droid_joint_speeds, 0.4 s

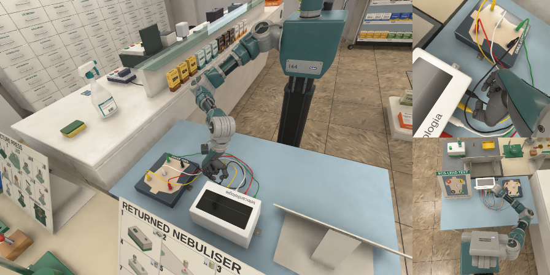R joints 54 38 -63 93 48 -92 139, 584 -139 51, 20 48 -85, 8 -87 -48, 11, tips 18 28 107, 17 66 108, 6 43 74, -10 40 66, -21 39 60. Torso joints 709. Base. Camera 965 116 669, -61 -45 -66, -51 85 -12

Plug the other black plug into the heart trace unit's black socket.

[0.00, 0.06, 0.03, 0.09, 0.03, -0.05, 0.01, 0.88, 0.000, 0.000, 0.000, 0.000, 0.000, 0.000, 0.000, 0.000, 0.000, 0.000, 0.000, 0.000, 0.000, 0.000, 0.000, 0.000, 0.000, 0.000, 0.000]
